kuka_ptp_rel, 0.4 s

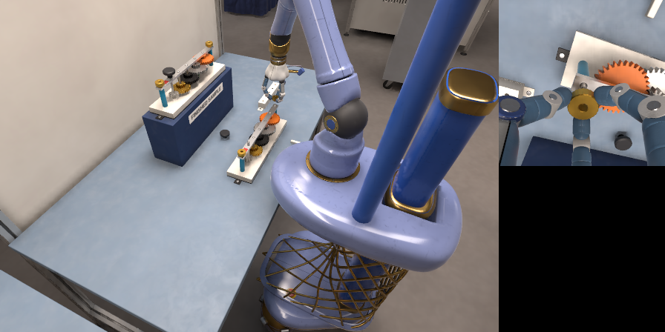R joints 27 33 -21 109 18 42 -140, 377 -308 146, 0 0 -100, 16 99 1, 24, tips 0 -19 146, 19 11 146, -17 9 146. Torso joints 590. Base. Camera -8 682 822, 32 -62 -71, -89 -45 0

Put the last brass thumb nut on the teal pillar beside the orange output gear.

PTP_REL {A1 1.15, A2 0.46, A3 1.90, A4 -0.21, A5 -1.89, A6 -0.61, A7 -5.43}
GRIP(9.0)
SET_middle({middle_x 0.5, middle_y 1.2, middle_z 0.7})
